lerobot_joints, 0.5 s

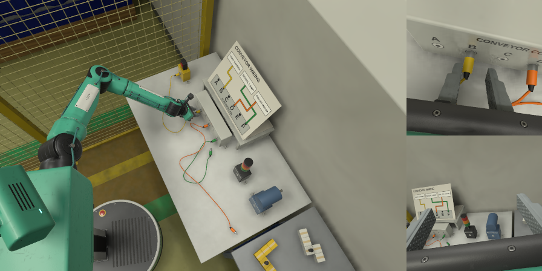R joints 47 46 8 142 -108 82 32, 465 -244 660, 81 57 -15, 56 -82 -10, 110. L joints 37 70 -68 87 30 -34 69, 607 586 71, 61 21 -76, 34 -94 1, 32. Torso joints 779. Base. Camera 468 -140 1460, 10 38 -92, 99 -16 5
{"right_j1.pos": 47.0, "right_j2.pos": 46.1, "right_j3.pos": 7.8, "right_j4.pos": 141.7, "right_j5.pos": -107.6, "right_j6.pos": 81.8, "right_j7.pos": 31.7, "right_grip.pos": 100, "left_j1.pos": 36.7, "left_j2.pos": 70.2, "left_j3.pos": -68.5, "left_j4.pos": 86.9, "left_j5.pos": 29.7, "left_j6.pos": -33.9, "left_j7.pos": 69.0, "left_grip.pos": 29, "t1.pos": 779.3, "forward.pos": 0.0, "left.pos": 0.0, "turn_left.pos": 0.0}

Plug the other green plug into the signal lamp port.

{"right_j1.pos": 46.7, "right_j2.pos": 46.0, "right_j3.pos": 7.8, "right_j4.pos": 141.7, "right_j5.pos": -107.7, "right_j6.pos": 81.7, "right_j7.pos": 31.6, "right_grip.pos": 100, "left_j1.pos": 37.5, "left_j2.pos": 64.7, "left_j3.pos": -65.1, "left_j4.pos": 100.7, "left_j5.pos": 21.5, "left_j6.pos": -63.4, "left_j7.pos": 89.2, "left_grip.pos": 29, "t1.pos": 780.4, "forward.pos": 0.0, "left.pos": 0.0, "turn_left.pos": 0.0}
